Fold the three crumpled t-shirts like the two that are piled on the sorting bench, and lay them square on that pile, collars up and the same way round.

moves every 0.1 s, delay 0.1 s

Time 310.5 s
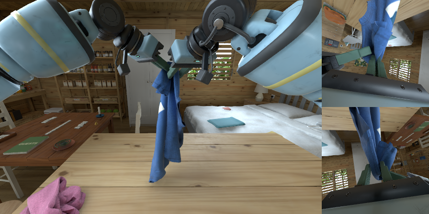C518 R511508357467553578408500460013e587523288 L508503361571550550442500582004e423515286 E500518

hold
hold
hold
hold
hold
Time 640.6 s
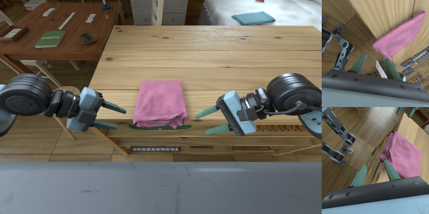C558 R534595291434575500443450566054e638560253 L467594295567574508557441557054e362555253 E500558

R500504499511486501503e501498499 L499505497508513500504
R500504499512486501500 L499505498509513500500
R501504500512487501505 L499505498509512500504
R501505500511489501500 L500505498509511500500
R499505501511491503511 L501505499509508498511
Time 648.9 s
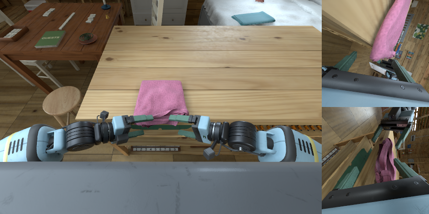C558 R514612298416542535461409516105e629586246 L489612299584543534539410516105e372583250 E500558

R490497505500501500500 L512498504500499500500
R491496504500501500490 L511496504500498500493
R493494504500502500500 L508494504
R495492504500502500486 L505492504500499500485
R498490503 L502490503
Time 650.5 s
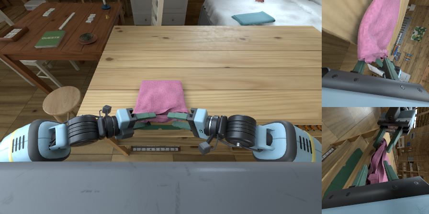C558 R510604301417542537461409517042e626587250 L493605301583543537539410517042e375585253 E500558

R503502502 L498503503
R503504500500500500490 L497504502500500500490
R502505499 L497505501
R501505499500500500494 L498505500500500500491
R501505499 L498505499500500500491
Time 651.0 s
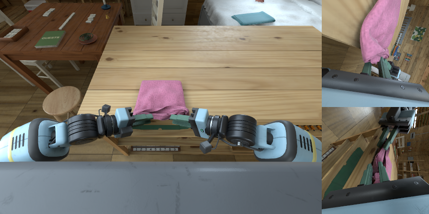C558 R512606302417542537461409517013e627586249 L491606302583542537539409517012e374584253 E500558

R502505499 L498504499500500500503
R501504499
L500501500
R500500500
hold
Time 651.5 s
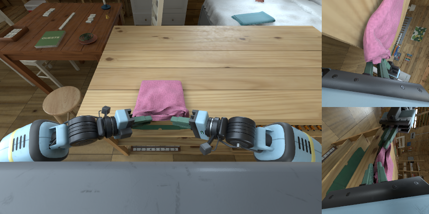C558 R512608301417542537461409517012e627586248 L491608302583543537539410517012e374584252 E500558

hold
hold
R500500500500500500494 L500499500500500500494
R500500500500500500494 L500499500500500500494
R500500500500500500494 L500500500500500500494
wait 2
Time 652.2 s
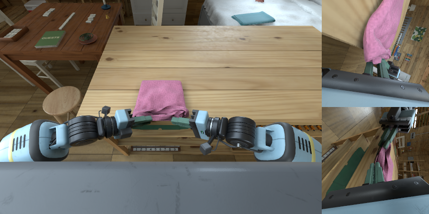C558 R512608301417542537461409517003e627586248 L491608302583543537539409517005e374584252 E500558

hold
hold
hold
L500500500500500500490
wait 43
R500500499 L500500499
R500500497 L500500497
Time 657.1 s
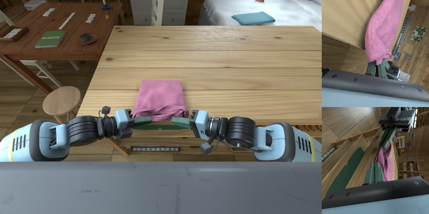C558 R512608301417542537462409517003e627586248 L491608302583543537539409517005e374584252 E500558

R500500494 L500500494
R501500492 L500500492
R501500491 L499500492
R500500491 L499500492
R500500492 L499500492
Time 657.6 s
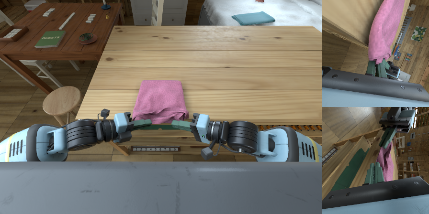C558 R512608297417542537461409517003e628587245 L491608298583542537539409517005e373585249 E500558

R500500492 L499500493
R500499492 L500500493
R500499493 L501500493
R500500494 L500500494
R500500495 L499499495
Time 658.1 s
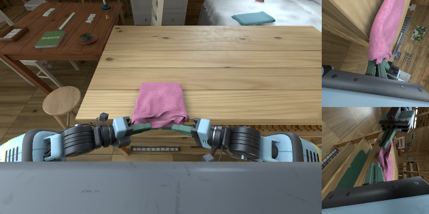C558 R512608293417542537461409517003e629588242 L490608294583543537539410517005e373585247 E500558

hold
hold
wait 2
R500500498 L501500499
R500500497 L501501497
R500501496 L500501495
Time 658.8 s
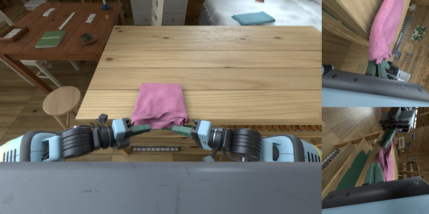C558 R512608292417542537461409517003e629588242 L491608293583543537539409517005e373586246 E500558

R500501495 L500501494
R500501495 L500501495
R500500496 L501501496
hold
hold
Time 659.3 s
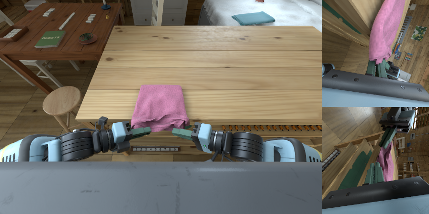C558 R512608290417542537462409517003e629588240 L491608291583543537539409517005e373586245 E500558

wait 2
R499497500500500500510
R497495501500500500540
R494497502500500500540
R493501504500500500540
R494504508500500500540
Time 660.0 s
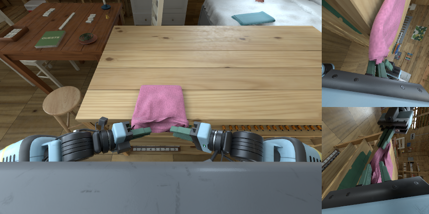C558 R510607291417542537462409517038e627590242 L491608291583543537539410517005e373586245 E500558

R495504512500500500540
R497503513500500500531
R499502514500500500519
R500500515
R500499514500500500484
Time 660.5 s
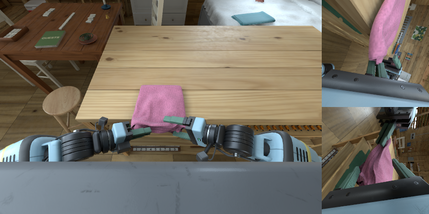C558 R509608297417542537461409517093e625591247 L491608291583543537539410517005e373586245 E500558

R499495510
R500490506500500500472
R502490503
R503493501
R502496500
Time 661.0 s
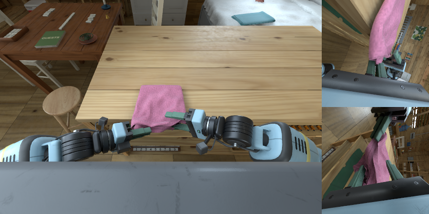C558 R509605301417542537462409517060e625589249 L491608291583543537539409517005e373586245 E500558

hold
hold
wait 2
R500502497500501500508
R501504495500501500524
R501507493501502501500
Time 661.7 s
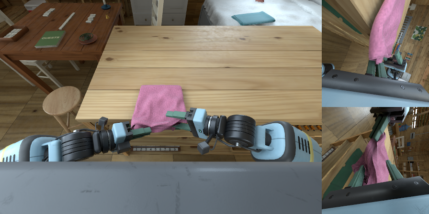C558 R509605300418542538462409518071e625589248 L491608291583543537539410517005e373586245 E500558

R501509493501503501515
R500511495501503502500
R500512498501503502509
R499513499500504501500
R499513499500504501508
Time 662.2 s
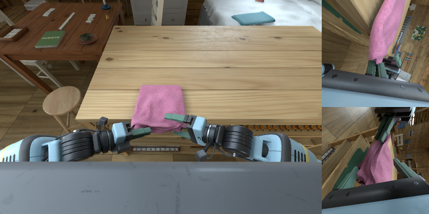C558 R510610298418539542465408518102e624595241 L491608291583543537539410517005e373586245 E500558

R497511501501503501500
R495507505501503501500e489514491
R493503508
R492501509e488511503
R493499509
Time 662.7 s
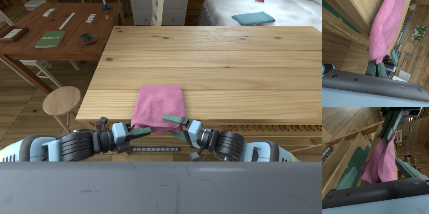C558 R507614300420538547467407519110e618601238 L491608291583543537539410517005e373586245 E500558

R494499506
R497499503
hold
R500500500
hold
R500500500500500500497
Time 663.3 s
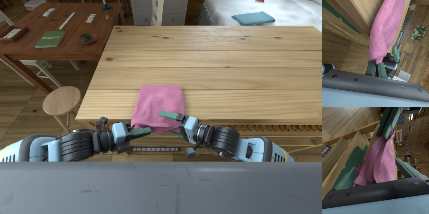C558 R505614302420538547467408519110e616602240 L491608291583543537539409517005e373586245 E500558

R500498500500499500500
R499495499500498500495
R499492499500497500500
R500491500499497499492
R501491500499496498500
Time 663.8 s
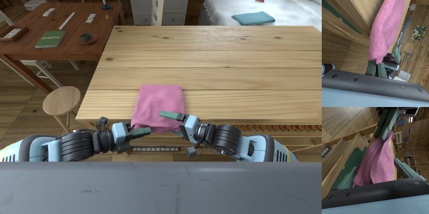C558 R505611302419539543466408518094e618600243 L491608291583543537539409517005e373586245 E500558

R501491499499496499489
R503491499500495499500
R504492498500495499486
R504492498499495499500
R504492498499495499490
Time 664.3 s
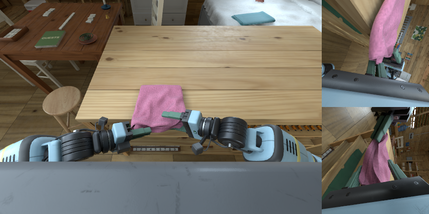C558 R506606301416541536462409516069e622593249 L491608291583543537539409517005e372586245 E500558

R505493499500495499500
R505495499500496499500
hold
hold
hold
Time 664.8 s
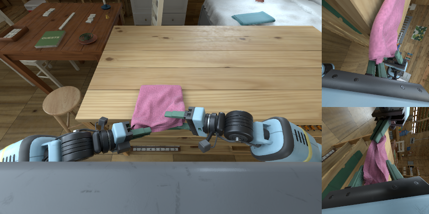C558 R508604301415542531460409514060e625588251 L491608291583543537539409517005e373586245 E500558

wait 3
R500500499500500500503
R501501497500500500497
R501501495
R501500494
R501500494
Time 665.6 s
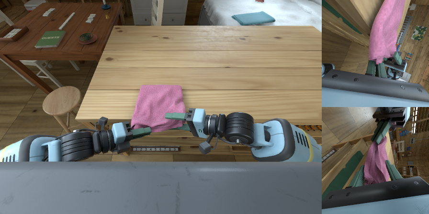C558 R509604299415542531460409514057e625588250 L491608291583543537539409517005e373586245 E500558

R501500495500500500497
R501500495
R502500496
hold
hold
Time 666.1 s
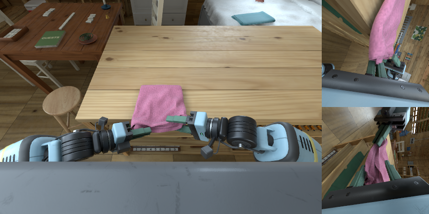C558 R509604297415542531460409514054e626588248 L491608291583543537539410517005e373586245 E500558

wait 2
R501501500500500500489
R501502500500500500477
R501504500
R501504500500500500490
R502504500500500500490
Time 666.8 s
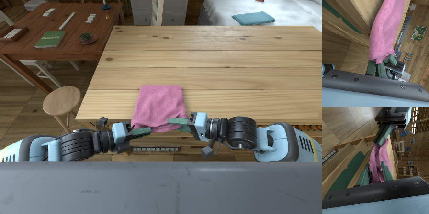C558 R510606297415542531460409514024e626588247 L491608291583543537539410517005e373586245 E500558

R503504499500500500490
R502504499
R501503499
hold
hold
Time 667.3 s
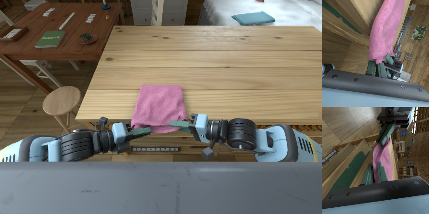C558 R511607296415542531460409514014e627587246 L491608291583543537539409517005e373586245 E500558

hold
R500500500500500500493
R500500500500500500493
R500500500500500500493
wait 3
R500500500500500500490
hold
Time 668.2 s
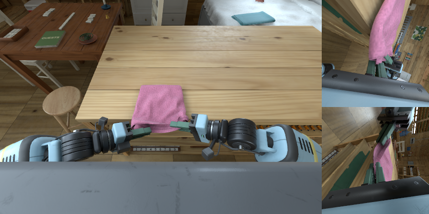C558 R511607296415542531460409514005e627587246 L491608291583543537539409517005e373586245 E500558

hold
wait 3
R500497500498500500500 L499496501499500499500
R501494500496501500500 L499492502497499499500
R501489501494502501500 L499488504494498499500
R501486500492502502500 L500484505493498499500
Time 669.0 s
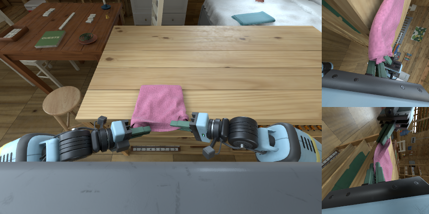C558 R511605297415543530461410520005e627587247 L490605292583543536537410522005e372585246 E500558

R501481500491503503500 L500479506491498498500
R501478501489503503500 L500475506489497497500
R500476502486504504500 L499473506486496496500
R499475503485504505500 L500472508485496495500
R499476506484504505500 L500473509484496495500
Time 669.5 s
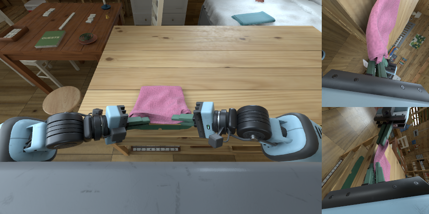C558 R511593297414544526469414542005e627584251 L490592295583546531530415544005e372580254 E500558

R500477509484504505500 L501474509484496495500
R500477510484504506500 L501475509484496494500
R500476511484504506500 L501475510484496494500
R500476510484504505500 L500475510485496495500
R499476510485504505500 L501476508485496495500
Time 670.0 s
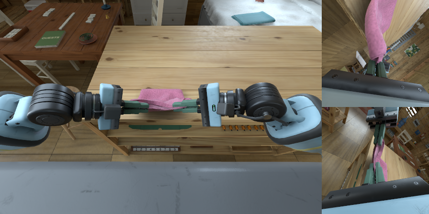C558 R511580302411542520481429568005e625581258 L491578300586545524518430569005e374575261 E500558

R499476508484504505500 L501476509484496496500
R500475507484504504500 L500475509484496497500
R501475507484504504500e497489514 L499474509485497497500
R501475507484503504500 L500474509485497496500
R500475507484503503500 L500474509484497496500
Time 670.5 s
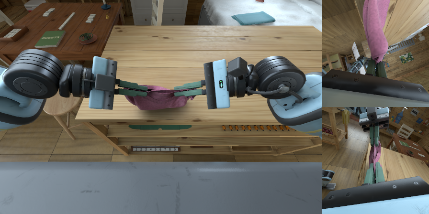C558 R511567306409540514491451587005e623576266 L491564305588545516509452587005e377570269 E500558

R499475506484503503500 L500474509484497497500
R500475505484503504500 L500474507484497497500
R500474504485504504500 L501472505485497496500
R500474503488503503500 L501472504488497497500
R501473503491501502500 L500472504491498499500
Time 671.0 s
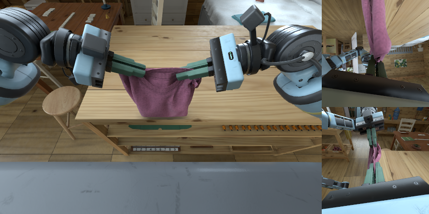C558 R511553309408537508499476597005e620571272 L491550308590544509501477597005e381565276 E500558

R501474502493500501500 L501473505493499499500
R500474502494501501500 L501474506494500499500
R499474502494501501500 L500474506494500499500
R499474503494500501500 L499473505494500499500
R500473503494500501500 L500473503494499498500
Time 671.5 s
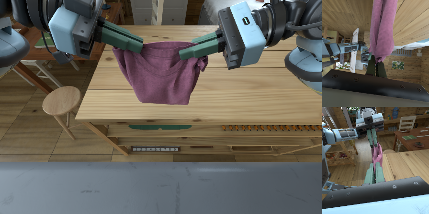C558 R511539310407537504500488599005e617565279 L491535311590543504501489599004e386558282 E500558

R501472503494501501500 L500473502495499499500e505483507
R500471501494501502500 L500473501494500499500
R499472500494500502500 L500473502494500499500
R500476501494500501500 L500477502495499499500
R501479502495500501500 L500479501496499499500
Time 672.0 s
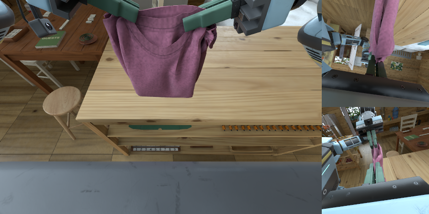C558 R511525311406535501501500600005e614557284 L491522312591541501499499600004e389550287 E500558

R501485501497501501500 L499485500497500499500
R500489500498501500500 L499490499498500499500
L500494499
L500498500499500500500
hold
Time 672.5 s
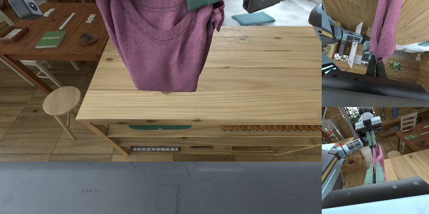C558 R511520312406535500502503600004e613554286 L491517312591540500499503600004e390548288 E500558

hold
hold
hold
hold
hold
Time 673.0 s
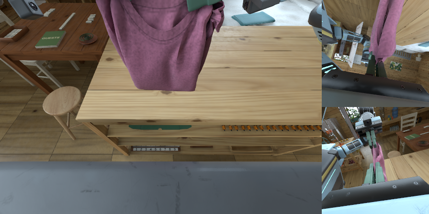C558 R511520312406535500502503600004e613554286 L491517312591541500499503600004e390548288 E500558

hold
hold
hold
hold
hold
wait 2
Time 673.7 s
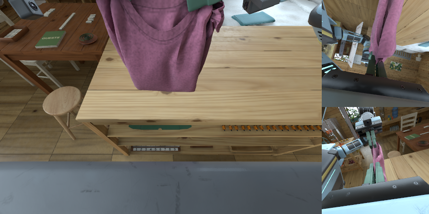C558 R511520312406535500502503600004e613554286 L491517312591541500499503600004e390548288 E500558

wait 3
B500498500
B500496500
B501494500
B501493500
B501492500
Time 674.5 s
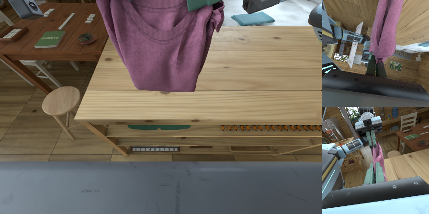C558 R511520312406535500502503600004e613554286 L491517312591541500499503600004e390548288 E500558

B500491500
B501489500
B501488500
B501486500
B501485500
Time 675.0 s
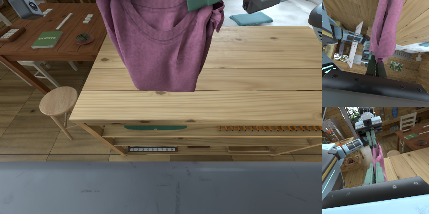C558 R511520312406535500502503600004e613554285 L491517312591540500499503600004e390548288 E500558

B501483500
B501482500
B502481500
B502479500
B502478500
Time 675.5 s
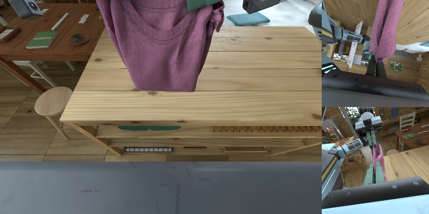C558 R511520312406535500502503600004e613554285 L491517312591540500499503600004e390548288 E500558

B501477500
B502476499
B502474499
B502473500
B502472500
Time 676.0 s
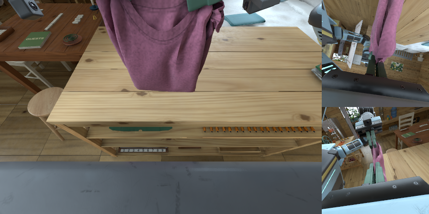C558 R511520312406535500502503600004e613554285 L491517312591541500499503600004e390548288 E500558

B502471500
B502470500
B503469500
B503468500
B502467500
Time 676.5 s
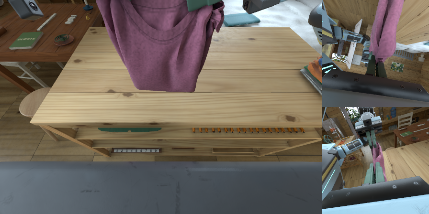C558 R511520312406535500502503600004e613554285 L491517312591541500499503600004e390548288 E500558

B502466500
B503465500
B503464500
B503464500
B503463499
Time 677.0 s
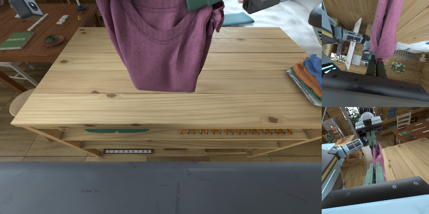C558 R511520312406535500502503600004e613554285 L491517312591541500499503600004e390548288 E500558

B503462499
B503462500
B503461500
B503460500
B503460500
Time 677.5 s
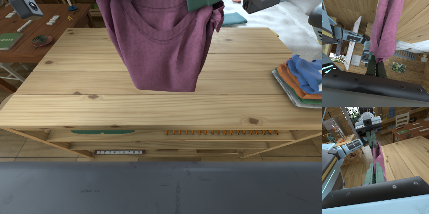C558 R511520312406535500502503600004e613554285 L491517312591540500499503600004e390548288 E500558

B503460500
B503459500
B503459500
B503459500
B503458500
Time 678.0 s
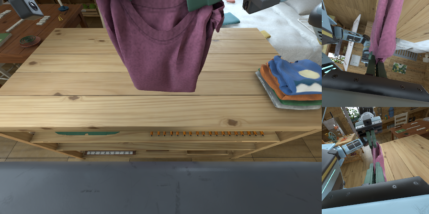C558 R511520312406535500502503600004e613554286 L491517312591541500499503600004e390548288 E500558

B503458500
B503458499
B503459499
B503458500
B503458500
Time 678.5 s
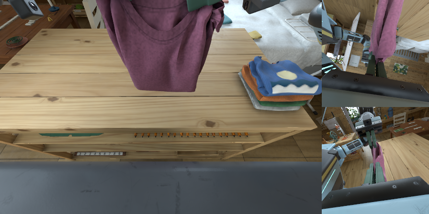C558 R511520312406535500502503600004e613554286 L491517312591541500499503600004e390548288 E500558

B503458500
B503459500
B504459500
B504459500
B503459500
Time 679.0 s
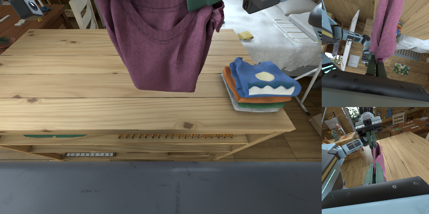C558 R511520312406535500502503600004e613554286 L491517312591540500499503600004e390548288 E500558

B503460500
B503460499
B503461499
B503461500
B503462500
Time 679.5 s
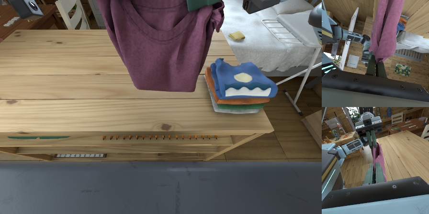C558 R511520312406535500502503600004e613554285 L491517312591541500499503600004e390548288 E500558

B503463500
B502463500
B502464500
B503464500
B503466500
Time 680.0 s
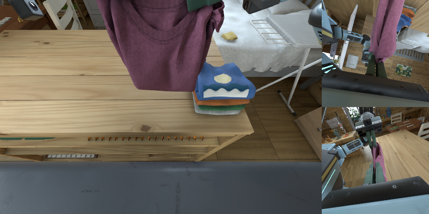C558 R511520312406535500502503600004e613554286 L491517312591541500499503600004e390548288 E500558

B503466500
B502467500
B502468500
B502470499
B503470499
